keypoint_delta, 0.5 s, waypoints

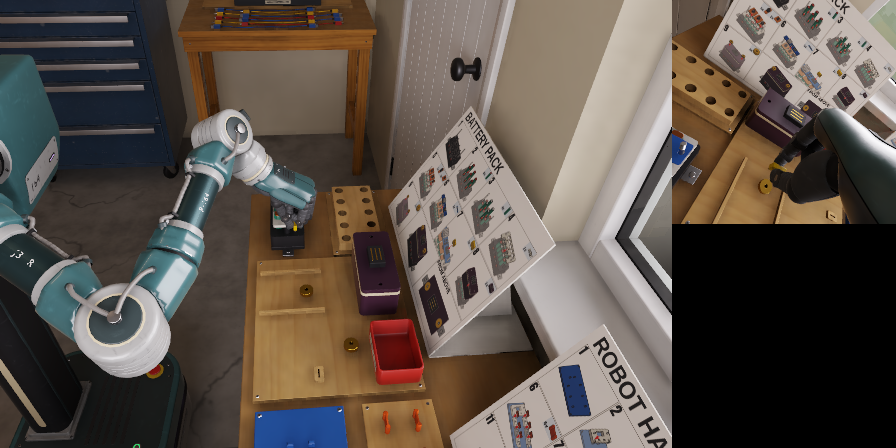R -61 612 711, 1 100 2, 100 -1 7, 0, tips 15 38 124, 17 54 126, 7 45 63, -10 42 56, -22 41 51. Camera 758, 2 65 76, 100 -2 0

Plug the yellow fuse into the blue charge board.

R481499583504500502504500502t501508498i501490497m500499500r500500500l500501500
